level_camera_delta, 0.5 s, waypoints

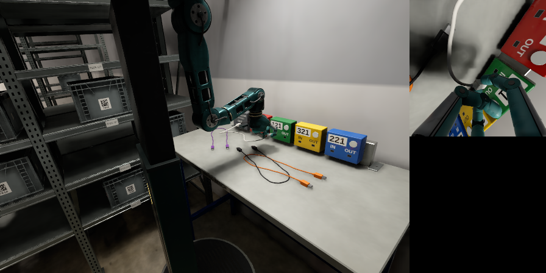R 283 412 941, 53 77 35, 63 -64 43, 23, tips 0 29 104, 13 8 149, -14 8 149. Base. Camera 479, -4 38 93, 99 10 0

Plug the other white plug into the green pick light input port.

R512518534501499499485t500500500i485492491m514492492
